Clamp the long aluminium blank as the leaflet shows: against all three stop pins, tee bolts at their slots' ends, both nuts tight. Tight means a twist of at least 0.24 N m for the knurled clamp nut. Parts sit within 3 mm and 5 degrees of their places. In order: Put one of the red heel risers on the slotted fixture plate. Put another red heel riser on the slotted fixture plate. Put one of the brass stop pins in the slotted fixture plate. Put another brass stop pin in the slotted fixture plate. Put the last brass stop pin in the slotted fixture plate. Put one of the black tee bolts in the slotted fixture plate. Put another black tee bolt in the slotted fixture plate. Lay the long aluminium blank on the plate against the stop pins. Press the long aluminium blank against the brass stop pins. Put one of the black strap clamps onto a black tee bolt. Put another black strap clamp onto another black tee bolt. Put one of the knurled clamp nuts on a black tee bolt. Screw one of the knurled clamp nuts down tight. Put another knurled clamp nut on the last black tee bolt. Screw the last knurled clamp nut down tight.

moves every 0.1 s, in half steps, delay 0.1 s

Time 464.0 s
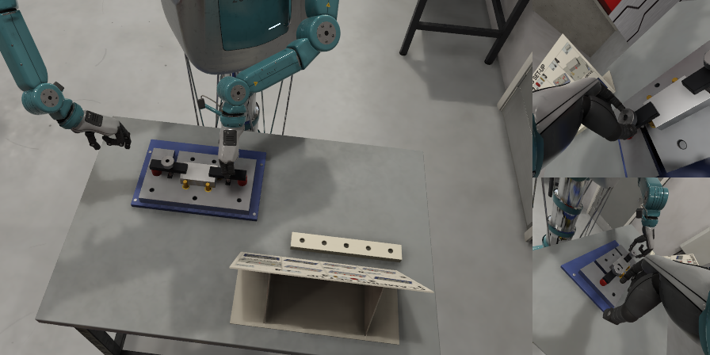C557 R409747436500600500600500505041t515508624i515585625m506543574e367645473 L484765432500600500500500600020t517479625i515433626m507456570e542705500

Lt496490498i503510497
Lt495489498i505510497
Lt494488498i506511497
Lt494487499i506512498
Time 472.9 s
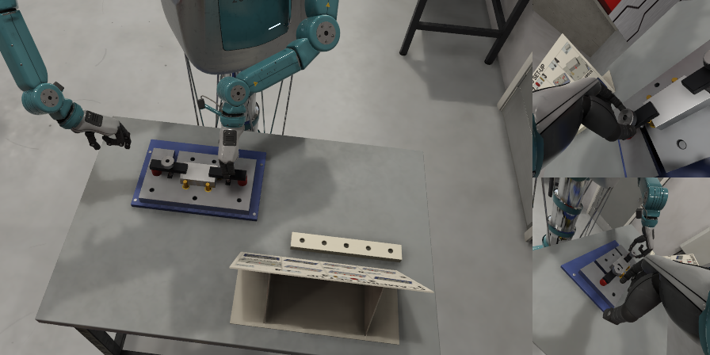C557 R409747436500600500600500505041t515508624i515585625m506543574e367645473 L484766432500600500500500600022t515481624i516432625m507455570e542706500

hold
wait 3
Lt500499500i500498500m500500502
Lt500497500i499497500m499501505
hold
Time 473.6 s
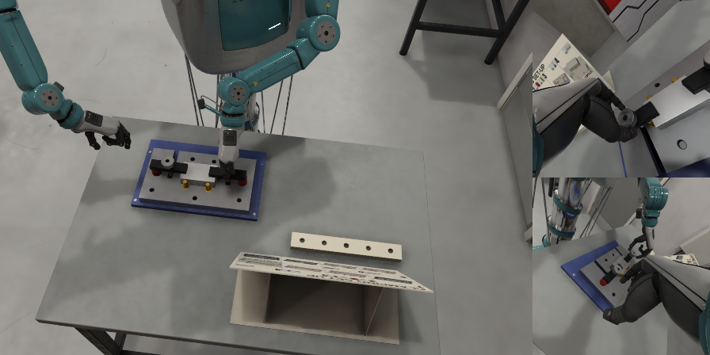C557 R409747436500600500600500505041t515508624i515585625m506543574e367645473 L484766432500600500500500600026t515483624i516428626m507456571e542706500

hold
L500502500
L500504500i500505500
Li500506500
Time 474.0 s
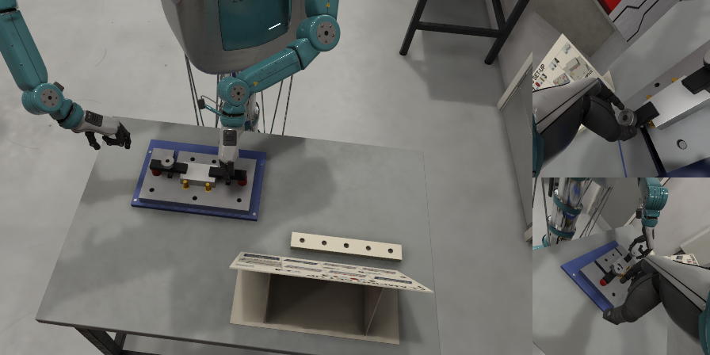C557 R409747436500600500600500505041t515508624i515585625m506543574e367645473 L484766432500600500500500600025t515481624i515426626m506457574e542706501

Li500506500
Li500506500
Li500506500
Lt500497500i500503499
